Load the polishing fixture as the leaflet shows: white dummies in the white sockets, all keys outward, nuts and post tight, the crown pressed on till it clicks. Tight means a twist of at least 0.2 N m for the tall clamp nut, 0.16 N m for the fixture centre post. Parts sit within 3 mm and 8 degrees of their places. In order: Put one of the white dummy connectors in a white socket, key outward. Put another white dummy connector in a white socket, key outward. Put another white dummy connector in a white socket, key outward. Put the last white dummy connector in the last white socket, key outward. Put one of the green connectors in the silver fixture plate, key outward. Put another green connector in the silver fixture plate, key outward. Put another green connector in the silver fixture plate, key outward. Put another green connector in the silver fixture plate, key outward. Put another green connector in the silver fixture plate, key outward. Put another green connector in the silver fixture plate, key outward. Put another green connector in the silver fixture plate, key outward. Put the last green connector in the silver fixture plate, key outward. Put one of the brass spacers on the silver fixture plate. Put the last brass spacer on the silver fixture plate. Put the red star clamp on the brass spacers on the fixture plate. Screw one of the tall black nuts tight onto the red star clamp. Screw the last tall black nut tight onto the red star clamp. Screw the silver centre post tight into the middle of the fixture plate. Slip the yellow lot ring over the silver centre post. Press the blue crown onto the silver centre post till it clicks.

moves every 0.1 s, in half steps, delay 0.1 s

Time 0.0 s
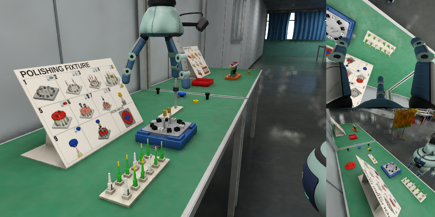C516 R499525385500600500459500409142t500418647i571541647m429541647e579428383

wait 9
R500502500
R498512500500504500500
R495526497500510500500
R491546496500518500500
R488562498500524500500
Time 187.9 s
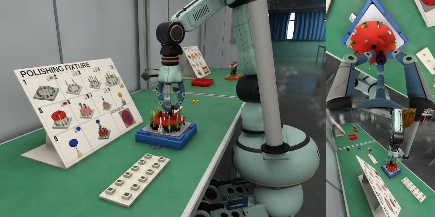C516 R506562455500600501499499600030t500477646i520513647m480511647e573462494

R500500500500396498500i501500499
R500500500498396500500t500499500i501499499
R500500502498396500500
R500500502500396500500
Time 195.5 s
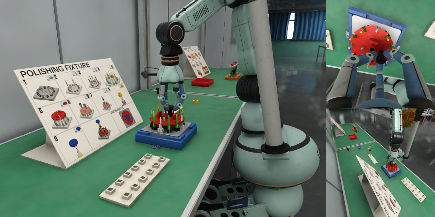C516 R506562455501600501551499586023t500482646i518507646m481506647e573462494

R500500502500414500500t500502499i494500498m507501498
R502500502500414500500t500511496i484494493m518494493
R502500500500420500500t500519491i475489486m526488485
R500500500500450500500t500520490i475486484m527487483
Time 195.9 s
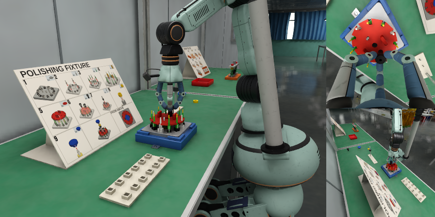C516 R506562455500600501490499600019t500483645i515509645m483506646e574462495

R500500500500482498500t500517491i479485486m525491485
Rt500519490i478483484m529491483
R502500500500500500500
Ri479482484m529492483
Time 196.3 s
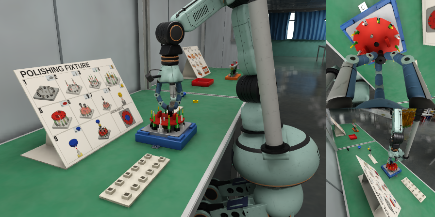C516 R506563455500600501482499598019t500484645i514510645m482504646e573462494

R502500502500502500500t500518490
R502500502500512500500
R502500500500522500500i480481484m530493483
R500500500500530500500
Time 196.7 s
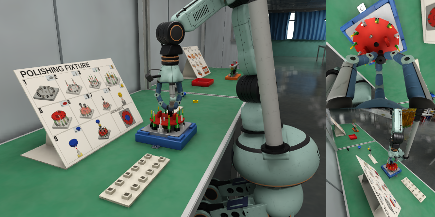C516 R506563455500600501491499600018t500484645i515508645m483506646e573462494

R500500500500536500500
R500500500500540500500
R500500500500540500500i476486484m527489483
R498498502500538500500i474489484m525487483
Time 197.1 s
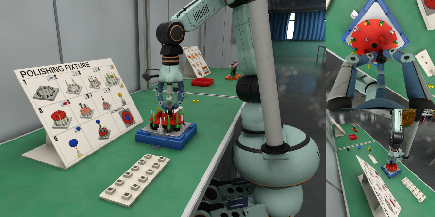C516 R506563455501600501520499598019t500484645i519502645m486510646e573462494

R498498502500538502500i473491484m523486484
R496500501500540502500i472493484m522484484
R496498501500540500500i471494484m520482484
R495498503502540500500i470496484m519480484
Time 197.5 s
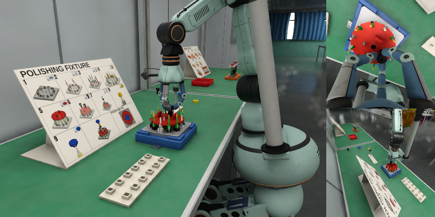C516 R506563455501600500547499588019t500484645i519500645m488513645e573462494

R498498502502540500500i471498485m519478484
R500498500500540500500t500516492i475502489m517477486
R500498500500538500500t500518490i472503487m518474483
R500498502500524500500i472504487m517472483
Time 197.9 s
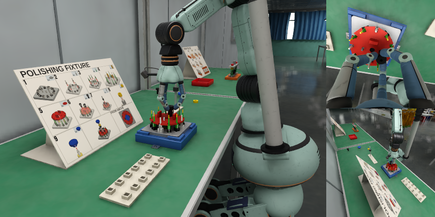C516 R505563455501600501571499571019t500484645i517497644m489515645e573462494

Ri472506487m516469482
R502498500i472508488m515468482
Rt501518490i472509488m515467482
Rt501514493i478506491m513474486
Rt500505498i494500498m506493497
R502498500500496502500t500499500i501500500m499501500
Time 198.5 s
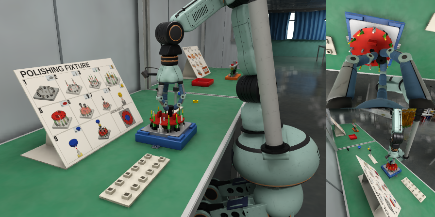C516 R505563455501600501572499569019t500484645i517497644m489516646e573462494

R502498500500466502500t500497500i502502500m497501500
R502500500500432500500t500496500i502503500m496501500
R500500500500418500500m497501500
R500500500500414500500t500502501i497512502m499492501
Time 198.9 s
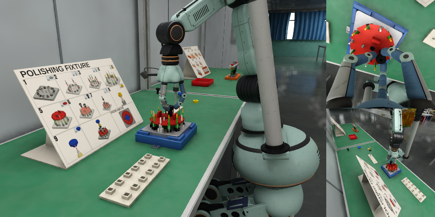C516 R506562455500600501537499593026t500480645i520499644m486517646e573462494

R500500500500414500500t500502501i497511502m499492501
R500500500500420500500t500503501i498509502m500492501
R500500500500450500500t500499500i498502500m500497499
R500500500500484500500t500507497i489493495m512494494
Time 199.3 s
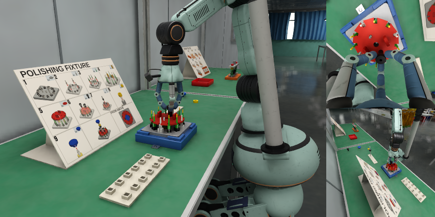C516 R506562455500600501485499599023t500481647i518509646m482510647e574462495

Rt500515492i480486488m522490487
Rt500520489i475483482m528487482
Rt500514493i483487489m521491489
R500500500500510500500m520491489
R500500500500522500500t500515492i481486487m522489487
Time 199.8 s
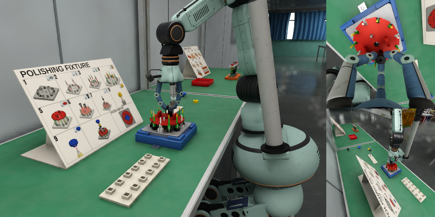C516 R506563455500600501485499599019t500483645i516507646m485511646e574462494

R500500500500532500500t500518491i478485485m525488485
R500498500500536500500t500519490i477485484m525487484
R498498500500538500500m523486484
R498500500500540500500i475488484m521485485
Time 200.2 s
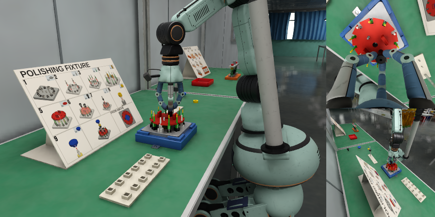C516 R506563455500600501509499600019t500483645i518503645m489513645e574462494

R498498500500540500500
R498498502500540500500i473491484m519482486
R496498501500540500500
R496498501502540500500t500518490i472493484m517481486
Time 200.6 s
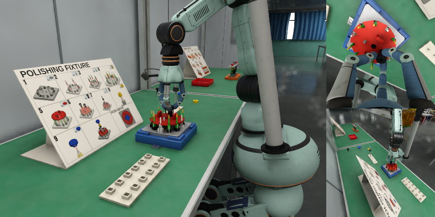C516 R506563455501600500538499592020t500483645i519500645m491515645e573462494

R498498502502540500500
R500498500500540502500t500518490i475497486m517477485
R500498500500540502500t500513494i481503492m509479491
R500498500500536500500i481504492m508477491
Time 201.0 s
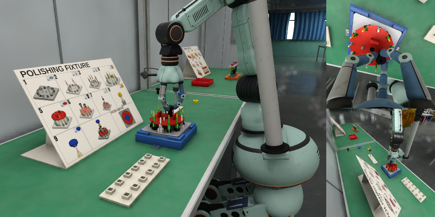C516 R505563455500600500564499577018t500484645i516497644m492517645e573462494

R500498498500522500500t500515492i478504490m510474488
R502498498t500517491i475503488m512471486
Rt501518490i473503487m512470485
Ri473504487m511469484
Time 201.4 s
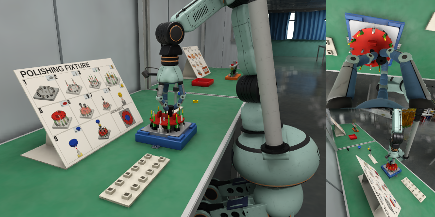C516 R505563455500600500573499568018t500484645i516496643m492517645e573462494

Rt500514493i479501490m511476489
Rt500505498i494500498m504493498
R500498498500496500500t500499500i501501500m499501500
R500498500500464500500t500497500i503502500m497501500
R500498500500430500500t500495500i503503500m495501500
R500498500500416500500
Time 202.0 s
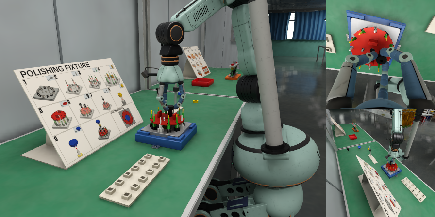C516 R505563455500600500559499581024t500482645i519497644m490519645e573462494

R500500500500414500500t500499500
R500500500500414500500
R502500500500412500500t500499500i501506501m496497501
R502500500500412500500t500498501i501509502m494495501
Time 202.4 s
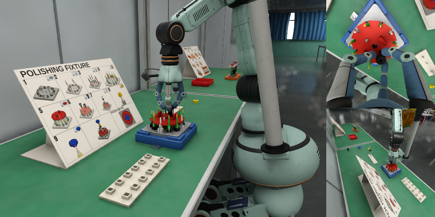C516 R506562455500600501497499600027t500480645i521499644m488520645e573462494

R500500502500420498500t500497501i500510502m494494501
R500500502500450498500i500507502m495496501
R500500500500482500500i500505501m497497501
hold
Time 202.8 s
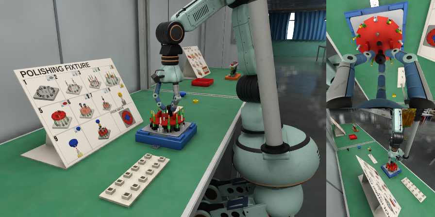C516 R506562455500600501452499588030t500477646i520510646m481513646e573462494

Rt500499500m499499500
R500498500
R500484502
R500468508500498500500t500495500i505503500m495502500
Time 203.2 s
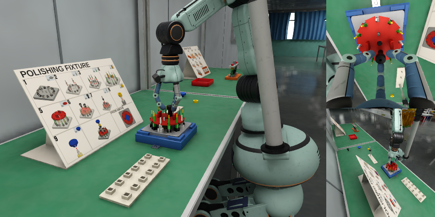C516 R506561455500600501452499588032t500476646i521512647m480512646e574462495

R499466536500486500500
R495472568500476500500m496502500
R492484592500470500500
R491494606500464498500
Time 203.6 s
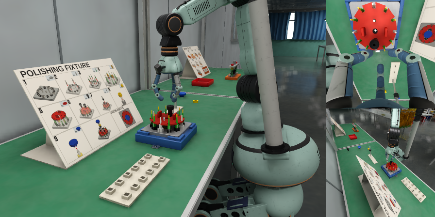C516 R505555468500600500439500579042t500471646i525514647m475514646e581461497

R491500608502462498500
R489500608502464500500
R491500608502464500500
R493500609502462500500
